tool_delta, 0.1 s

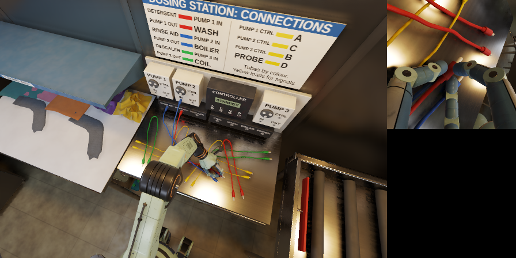R 118 975 264, 59 70 -41, -21 -36 -91, 13, tips 0 -15 147, 10 6 144, -15 9 147. Base. Camera 1909, -2 88 48, 100 2 0

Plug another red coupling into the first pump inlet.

R499499502499504501501t500499500i500500500m499499500 B500500500
